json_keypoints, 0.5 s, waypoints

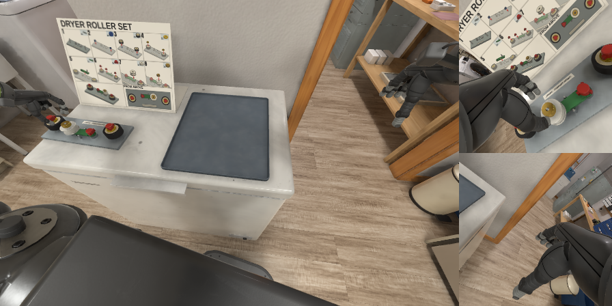R 498 -211 1092, 0 0 -100, 100 0 0, 81, tips 13 -10 103, 18 89 104, 3 89 105, -11 90 102, -24 88 86. L 356 682 945, 0 0 -100, -99 -12 0, 40, tips 13 -13 104, 20 -66 105, 6 -66 105, -8 -34 56, -18 -33 50. Base. Camera 122 24 1320, 56 18 -81, 30 -95 0
{"right": {"points": [498.6, -210.9, 1212.5, 448.1, -211.1, 1092.6, 548.7, -211.1, 1092.4], "thumb": [12.6, -10.3, 103.3], "index": [17.7, 89.0, 104.3], "middle": [3.3, 89.5, 105.3], "ring": [-10.5, 89.9, 102.2], "little": [-23.7, 87.8, 85.8]}, "left": {"points": [355.8, 681.8, 1065.2, 326.0, 678.1, 945.2, 385.8, 685.6, 945.2], "thumb": [12.9, -12.9, 104.1], "index": [20.2, -65.6, 105.1], "middle": [5.7, -65.8, 105.2], "ring": [-8.2, -33.7, 55.8], "little": [-17.5, -32.6, 50.2]}, "base": [0.0, 0.0, 0.000]}

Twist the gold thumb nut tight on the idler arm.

{"right": {"points": [498.5, -210.7, 1212.5, 447.9, -211.7, 1092.6, 548.5, -211.7, 1092.3]}, "left": {"points": [343.7, 680.8, 1131.0, 294.2, 674.5, 1010.8, 394.0, 687.3, 1011.2], "thumb": [12.8, 9.6, 103.3], "index": [19.8, -87.9, 105.0], "middle": [5.8, -88.7, 105.4], "little": [-17.3, -32.7, 50.3]}, "base": [-0.1, -0.1, 0.000]}
